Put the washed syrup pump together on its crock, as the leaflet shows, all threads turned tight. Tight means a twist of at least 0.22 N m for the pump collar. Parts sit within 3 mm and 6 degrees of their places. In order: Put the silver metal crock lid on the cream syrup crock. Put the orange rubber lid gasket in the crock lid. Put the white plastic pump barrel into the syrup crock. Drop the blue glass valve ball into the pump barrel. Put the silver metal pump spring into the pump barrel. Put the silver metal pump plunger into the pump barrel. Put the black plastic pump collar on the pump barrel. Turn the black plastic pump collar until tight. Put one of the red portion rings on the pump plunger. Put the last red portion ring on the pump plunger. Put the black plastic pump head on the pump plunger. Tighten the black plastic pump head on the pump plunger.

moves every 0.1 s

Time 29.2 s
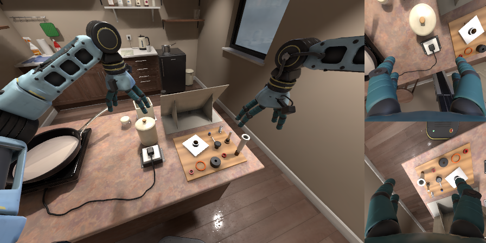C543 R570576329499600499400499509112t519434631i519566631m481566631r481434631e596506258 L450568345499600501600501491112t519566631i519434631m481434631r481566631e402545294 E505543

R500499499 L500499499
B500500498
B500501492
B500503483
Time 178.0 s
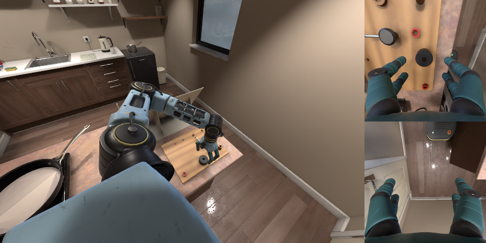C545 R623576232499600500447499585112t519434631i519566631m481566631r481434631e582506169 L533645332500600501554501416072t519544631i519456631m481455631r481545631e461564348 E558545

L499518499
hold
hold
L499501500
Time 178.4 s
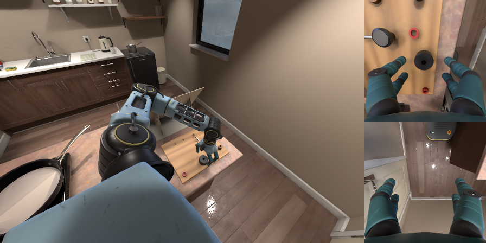C545 R623576232499600500447499585112t519434631i519566631m481566631r481434631e582506169 L533649332501600501553500415072t519544631i519456631m481455631r481545631e461566347 E558545

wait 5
L499500499
hold
hold
hold
L499502499t500499500i500502500m500503500r500498500
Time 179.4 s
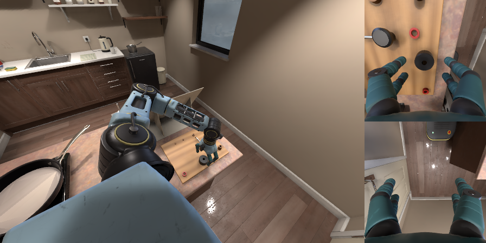C545 R623576232499600500447499585112t519434631i519566631m481566631r481434631e582506169 L533649333501600501553501415072t519544631i519456631m481455631r481545631e461566347 E558545

L498506499t500495500i500507500m500508500r500492500
L497511499i500504500m500505500r500495500
L496515499t500498500r500497500
L496517499t500495500i500508500m500508500r500492500
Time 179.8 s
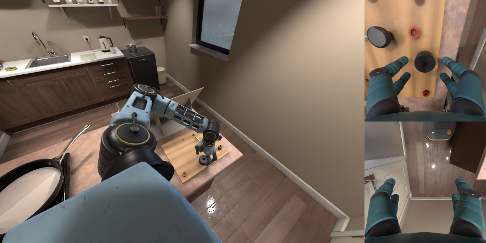C545 R623576232499600500447499585112t519434631i519566631m481566631r481434631e582506169 L532652333501600501553501415064t519540631i519460631m481460631r481540631e462567347 E558545

L496518499i500505500m500505500r500495500
L497517499t500495500i500505500
L498515499501500499500i500503500m500504500r500496500
L498512499t500494499i500509499m500510499r500491499
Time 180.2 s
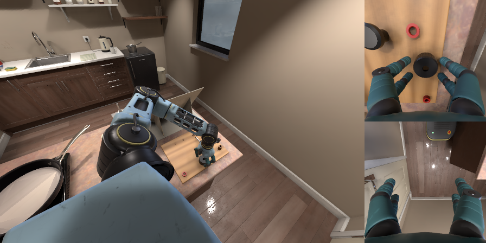C545 R623576232499600500447499585112t519434631i519566631m481566631r481434631e582506169 L532657333501600501553501415054t519535631i519465631m481466631r481535631e462569347 E558545

L499508499t500498500i500503500m500503500r500497500
L500504499i500499500m500499500r500501500
L500502499i500497500
hold
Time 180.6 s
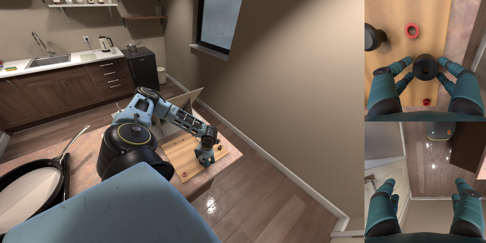C545 R623576232499600500447499585112t519434631i519566631m481566631r481434631e582506169 L532660333501600502553501415050t519533631i519467631m481468631r481532631e463570347 E558545

Lm500498500
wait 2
L500499499t500498500i500503500m500503500r500497500
L501500499t500494499i500509499m500509499r500491499
Lt500498500i500503500m500503500r500497500
L501500499t500494499i500508499m500508499r500492499
